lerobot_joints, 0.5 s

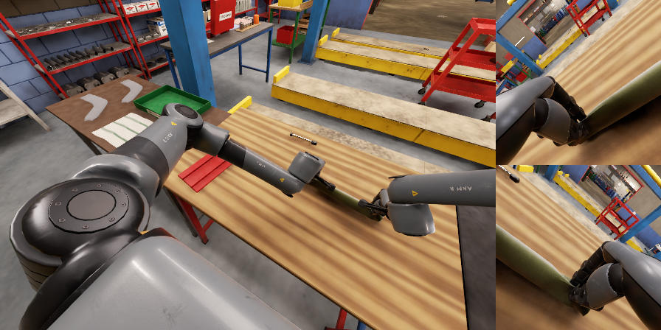R joints 110 41 -140 100 -142 35 -52, 590 -180 47, 12 -1 -99, 99 -9 12, 0, tips 16 36 124, 24 53 125, 6 52 126, -13 48 121. L joints 65 46 -94 101 19 -56 96, 613 48 46, 12 -1 -99, -99 9 -12, 0, tips 17 -36 124, 24 -53 126, 6 -50 124, -14 -42 56. Torso joints 751. Base. Camera 117 40 622, 55 34 -76, 52 -85 0
{"right_j1.pos": 109.9, "right_j2.pos": 40.8, "right_j3.pos": -139.8, "right_j4.pos": 99.6, "right_j5.pos": -142.4, "right_j6.pos": 34.9, "right_j7.pos": -52.4, "right_grip.pos": 0, "right_thumb_x.pos": 16.3, "right_thumb_y.pos": 36.2, "right_thumb_z.pos": 124.1, "right_index_x.pos": 24.0, "right_index_y.pos": 52.7, "right_index_z.pos": 125.4, "right_middle_x.pos": 5.6, "right_middle_y.pos": 51.8, "right_middle_z.pos": 126.0, "right_ring_x.pos": -12.6, "right_ring_y.pos": 47.8, "right_ring_z.pos": 121.1, "left_j1.pos": 65.4, "left_j2.pos": 46.2, "left_j3.pos": -94.1, "left_j4.pos": 100.6, "left_j5.pos": 19.2, "left_j6.pos": -55.8, "left_j7.pos": 95.8, "left_grip.pos": 0, "left_thumb_x.pos": 16.6, "left_thumb_y.pos": -35.8, "left_thumb_z.pos": 124.2, "left_index_x.pos": 24.0, "left_index_y.pos": -52.9, "left_index_z.pos": 125.6, "left_middle_x.pos": 5.6, "left_middle_y.pos": -50.5, "left_middle_z.pos": 124.4, "left_ring_x.pos": -13.5, "left_ring_y.pos": -42.4, "left_ring_z.pos": 56.5, "t1.pos": 751.3, "forward.pos": 0.0, "left.pos": 0.0, "turn_left.pos": 0.0}

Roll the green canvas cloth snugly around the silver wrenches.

{"right_j1.pos": 112.4, "right_j2.pos": 37.4, "right_j3.pos": -146.7, "right_j4.pos": 87.5, "right_j5.pos": -109.2, "right_j6.pos": 19.2, "right_j7.pos": -81.2, "right_grip.pos": 0, "right_thumb_x.pos": 21.3, "right_thumb_y.pos": 70.2, "right_thumb_z.pos": 108.1, "right_index_x.pos": 22.0, "right_index_y.pos": 33.5, "right_index_z.pos": 116.5, "right_middle_x.pos": 5.6, "right_middle_y.pos": 39.6, "right_middle_z.pos": 119.9, "right_ring_x.pos": -13.1, "right_ring_y.pos": 47.7, "right_ring_z.pos": 121.1, "left_j1.pos": 70.7, "left_j2.pos": 43.5, "left_j3.pos": -93.3, "left_j4.pos": 94.7, "left_j5.pos": 37.5, "left_j6.pos": -53.7, "left_j7.pos": 85.0, "left_grip.pos": 0, "left_thumb_x.pos": 21.4, "left_thumb_y.pos": -69.8, "left_thumb_z.pos": 108.5, "left_index_x.pos": 22.8, "left_index_y.pos": -33.7, "left_index_z.pos": 117.0, "left_middle_x.pos": 5.6, "left_middle_y.pos": -36.3, "left_middle_z.pos": 115.8, "left_ring_x.pos": -13.5, "left_ring_y.pos": -42.4, "left_ring_z.pos": 56.4, "t1.pos": 751.2, "forward.pos": 0.2, "left.pos": 0.0, "turn_left.pos": 0.0}
